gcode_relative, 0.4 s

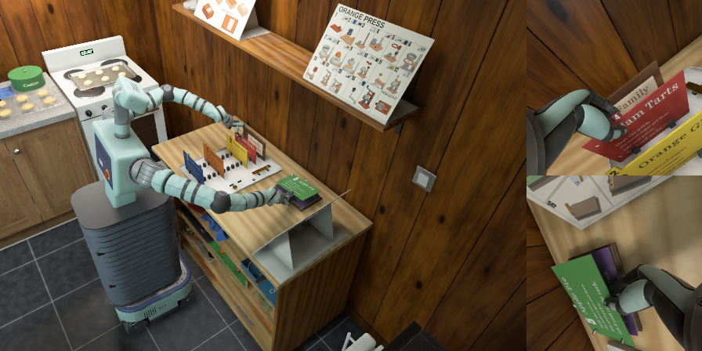R 695 -415 63, 90 44 -4, 4 -18 -98, 0, tips 13 35 104, 17 45 105, 3 44 105. L 690 53 126, 10 -19 -98, -99 -7 -9, 10, tips 13 -28 105, 18 -51 105, 3 -51 105. Base. Camera -251 -1481 1391, 44 62 -65, 83 -56 3

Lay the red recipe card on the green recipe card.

T1 G91 G1 X0.5 Y-0.1 Z-12.1 A0.3 B-1.9 C0.1 S0.2
T1 M100 (thumb) -0.3 -6.5 3.5
T1 M100 (index) 0.3 4.9 2.9
T1 M100 (middle) -0.1 1.9 1.0
T2 G91 G1 X0.0 Y0.0 Z0.0 A0.0 B0.0 C0.0 S3.3
T2 M100 (thumb) -0.9 -4.9 0.0
T2 M100 (index) 0.0 4.0 0.0
T2 M100 (middle) 0.0 4.0 0.0
